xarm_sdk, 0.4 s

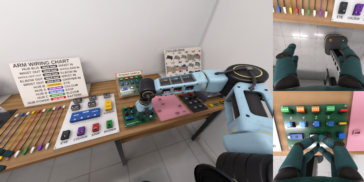R 433 -180 856, 18 -1 -98, -9 -100 0, 0, tips 18 -6 132, 19 6 132, -19 6 131, -19 -6 131. L 333 359 991, 0 0 -100, 0 -100 0, 112, tips 19 66 131, 19 -66 131, -19 -66 131, -19 66 131. Base. Camera 132 -29 1303, 72 -27 -63, -35 -94 0
right.set_servo_cartesian([432.9, -179.7, 855.8, -179.8, -10.3, -5.3])
right.set_gripper_position(0)
right.move_thumb(18.5, -5.6, 131.6)
right.move_index(18.6, 6.4, 131.8)
right.move_middle(-18.6, 6.3, 131.4)
right.move_ring(-18.6, -6.2, 131.4)
left.set_servo_cartesian([332.9, 359.5, 990.8, 180.0, 0.1, 0.0])
left.set_gripper_position(850)
left.move_thumb(18.6, 66.1, 131.0)
left.move_index(18.6, -66.1, 131.0)
left.move_middle(-18.6, -66.1, 131.0)
left.move_ring(-18.6, 66.1, 131.0)
base.move(0.0, 0.0, 0.0)

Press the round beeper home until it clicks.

right.set_servo_cartesian([434.2, -178.9, 833.4, -179.7, -10.1, -4.9])
right.move_thumb(18.5, -2.5, 129.4)
right.move_index(18.6, 0.4, 128.8)
right.move_middle(-18.6, 1.1, 129.3)
right.move_ring(-18.6, -1.3, 129.4)
left.set_servo_cartesian([332.3, 360.3, 990.7, 180.0, 0.2, 0.0])
